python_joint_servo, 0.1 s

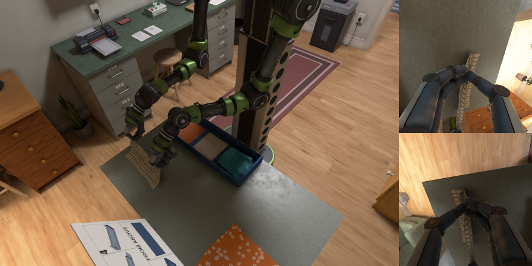R joints -14 8 92 -18 -43 -157, 640 -98 90, 32 -1 -95, -95 2 -32, 0, tips 0 -6 146, 12 7 147, -12 5 147. L joints -18 9 91 -25 -45 -153, 639 114 90, 32 1 -95, 95 3 32, 0, tips 0 8 144, 12 -6 145, -12 -4 147. Torso joints 700. Base. Camera 828 678 950, -38 -52 -77, -75 65 -7
right.servo_j([-0.245, 0.131, 1.604, -0.323, -0.745, -2.746])
right.gripper.move(0.000)
right.move_thumb(0.000, -0.006, 0.146)
right.move_index(0.012, 0.007, 0.147)
right.move_middle(-0.012, 0.005, 0.147)
left.servo_j([-0.309, 0.152, 1.591, -0.432, -0.788, -2.663])
left.gripper.move(0.000)
left.move_thumb(0.000, 0.008, 0.144)
left.move_index(0.012, -0.006, 0.145)
left.move_middle(-0.012, -0.004, 0.147)
torso.move(0.700)
base.move(0.000, 0.000, 0.000)

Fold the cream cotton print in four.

right.servo_j([-0.262, 0.061, 1.629, -0.401, -0.660, -2.667])
right.move_thumb(0.000, 0.003, 0.142)
right.move_index(0.012, 0.001, 0.145)
right.move_middle(-0.012, -0.002, 0.144)
left.servo_j([-0.330, 0.084, 1.616, -0.518, -0.715, -2.580])
left.move_thumb(0.000, 0.004, 0.143)
left.move_index(0.012, -0.005, 0.144)
left.move_middle(-0.012, 0.002, 0.144)
